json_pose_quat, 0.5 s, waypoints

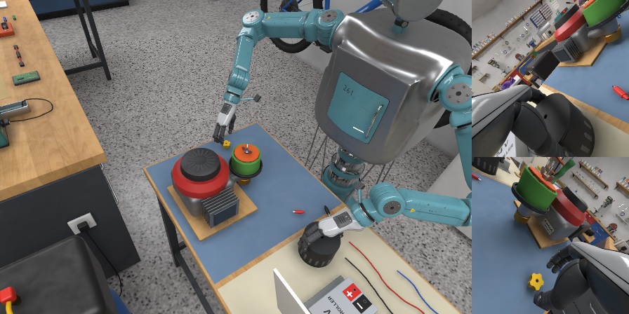R 479 -279 54, 0 0 -100, 92 40 0, 52, tips 15 14 124, 21 80 126, 4 80 125. L 500 250 64, 12 -4 -99, -94 31 -12, 96, tips 15 11 122, 21 -109 122, 4 -102 126. Base. Camera 965 438 846, -42 -55 -72, -82 57 4
{"right": {"position": [0.479, -0.279, 0.054], "rotation": [0.000, 0.547, 0.837, 0.000], "gripper": 0.052, "thumb": [0.015, 0.014, 0.124], "index": [0.021, 0.080, 0.126], "middle": [0.004, 0.080, 0.125]}, "left": {"position": [0.500, 0.250, 0.064], "rotation": [0.035, -0.583, 0.810, -0.051], "gripper": 0.096, "thumb": [0.015, 0.011, 0.122], "index": [0.021, -0.109, 0.122], "middle": [0.004, -0.102, 0.126]}, "base": [0.000, 0.000, 0.000]}

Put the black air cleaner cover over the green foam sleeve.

{"right": {"gripper": 0.051, "thumb": [0.015, 0.013, 0.124], "index": [0.021, 0.081, 0.126]}, "left": {"position": [0.502, 0.240, 0.091], "rotation": [0.034, -0.576, 0.815, -0.050], "gripper": 0.086, "thumb": [0.015, 0.001, 0.124], "index": [0.020, -0.098, 0.125], "middle": [0.004, -0.094, 0.126]}}
